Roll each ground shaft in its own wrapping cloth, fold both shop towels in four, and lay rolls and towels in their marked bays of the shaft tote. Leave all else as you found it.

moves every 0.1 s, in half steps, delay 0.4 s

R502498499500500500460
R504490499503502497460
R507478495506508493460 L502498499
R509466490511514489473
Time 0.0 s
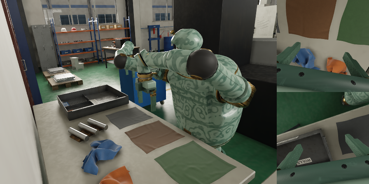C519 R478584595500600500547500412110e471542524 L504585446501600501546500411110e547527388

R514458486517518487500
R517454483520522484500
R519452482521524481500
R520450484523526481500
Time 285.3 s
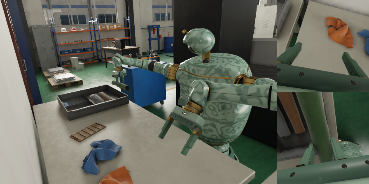C519 R454607610500600499583500556038e525570612 L522595382443574464447501585105e615550362

B503496500
B502497500
hold
hold
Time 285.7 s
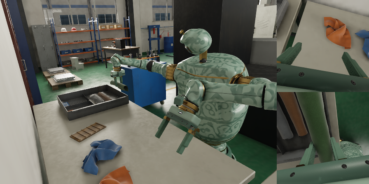C519 R451607612500600499583500556038e521570614 L519595384443574464447501585105e612550364

B501499500
B501497500
B502496500
B503495500
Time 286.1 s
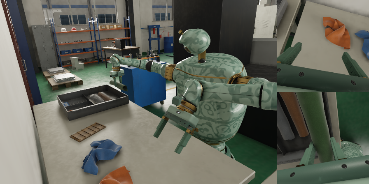C519 R450607612500600499583500556038e520570615 L518595385443574464447501585105e610550365

B503493500
B504492500
B504492500
B505491500
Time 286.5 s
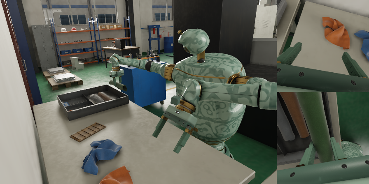C519 R448607613500600499583500556038e519570615 L517595385443574464447501585105e609550366

B505491500
B505491500
B504490500
B504490500
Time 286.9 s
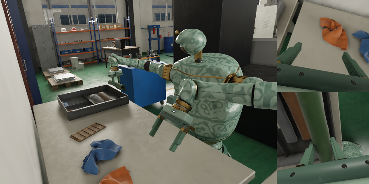C519 R445607615500600499583500556038e516570617 L514595387443574464447501585105e606550367

B504491500
B504493500
B504494500
B503494500
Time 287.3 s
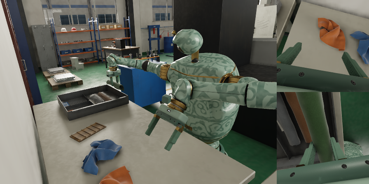C519 R442607617500600499583500556038e512570619 L510595389443574464447501585105e603550370

B502495500
B502497500
hold
B501499500
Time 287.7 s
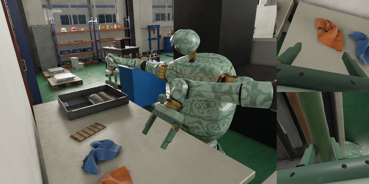C519 R439607619500600499583500556038e509570621 L507595391443574464447501585105e599550371

B501498500
B501497500
B502496500
B503495500
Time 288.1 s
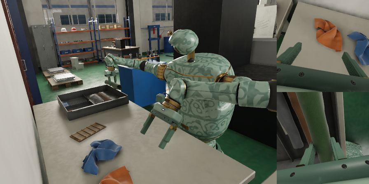C519 R437607619500600499583500556038e508570622 L506595392443574464447501585105e598550372

B503494500
B503493500
B504492500
B505491500
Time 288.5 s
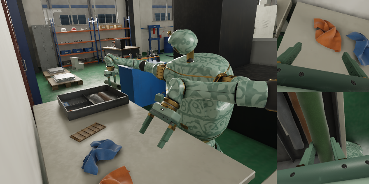C519 R436607620500600499583500556038e507570623 L505595393443574464447501585105e597550373

B505490500
B505490500
B505490500
B504491500
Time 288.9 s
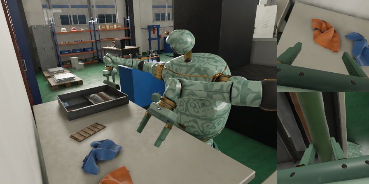C519 R433607622500600499583500556038e504570624 L502595394443574464447501585105e594550375

B504492500
B504492500
B504493500
B503494500
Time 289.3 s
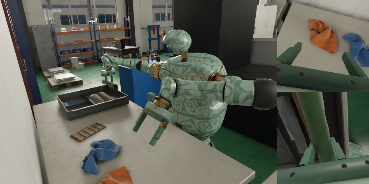C519 R429607624500600499583500556038e500570627 L498595397443574464447501585105e590550377

B502495500
B502497500
B501498500
hold
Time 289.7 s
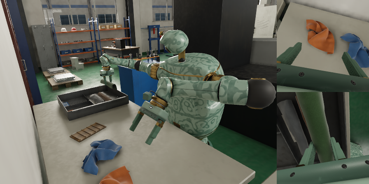C519 R426607626500600499583500556038e497570628 L495595399443574464447501585105e587550379

B501499500
B501498500
hold
hold
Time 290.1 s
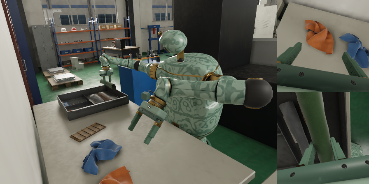C519 R425607627500600499583500556038e495570629 L493595399443574464447501585105e586550380

hold
hold
hold
hold
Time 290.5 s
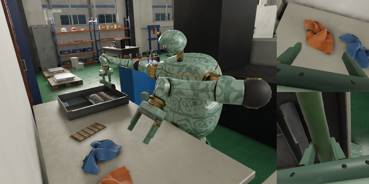C519 R424607627500600499583500556038e495570630 L493595400443574464447501585105e585550380

hold
hold
hold
hold
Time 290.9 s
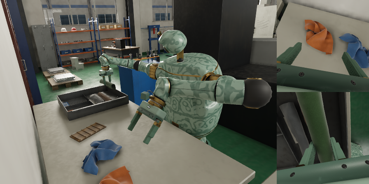C519 R424607627500600499583500556038e495570630 L493595400443574464447501585105e585550380

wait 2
R502504499499500503500
R501512497498500505500
R500520496494500507500
R500524496495500508500
R501528497494500511500
R503530497494500511500
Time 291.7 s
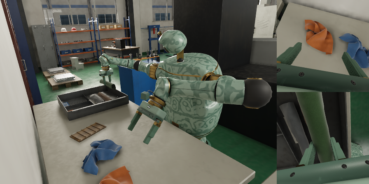C519 R425608627500600499583501556038e495570630 L493595400443574464447501585105e585550380

R503532497492500512500
R501534497492500512500
R502534499492500512500
R502532499494500511500e522530502
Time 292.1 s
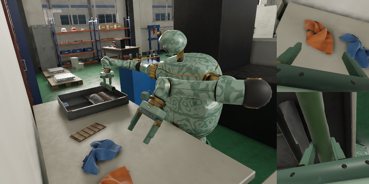C519 R424613626494600495582508556038e499573631 L493595400443574464447501585105e585550380

R504532499495500510500e520534501
R504532500495500508500
R508532503496500506500
R511530506
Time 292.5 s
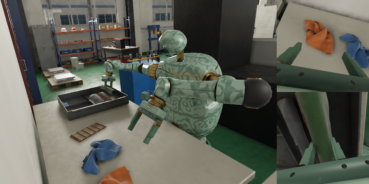C519 R424621626486598490581518555037e504578633 L493595400443574464447501585105e585550380

R517526511502500499500
R518522514502500495500
R520518514505500492500
R520514512508500488500
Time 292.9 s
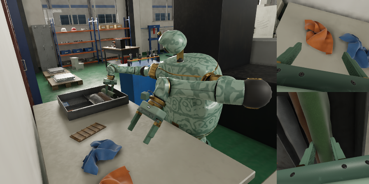C519 R425629626480597486580524555037e509584633 L493595400443574464447501585105e585550380

R516508509508500488500
R512506508508500488500
R508504505508500488500
R505502502510500488500
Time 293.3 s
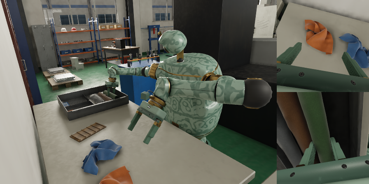C519 R428635629483598488581521555037e511585633 L493595400443574464447501585105e585550380

R503500501508500488500
R502498499507500491500
R503498501504500494500
R503498501502500495500
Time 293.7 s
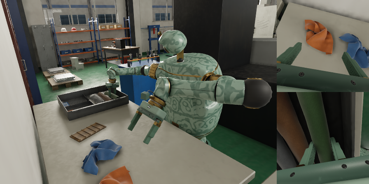C519 R431637630492599494582510556038e509582633 L493595400443574464447501585105e585550380

hold
R500496500
hold
hold
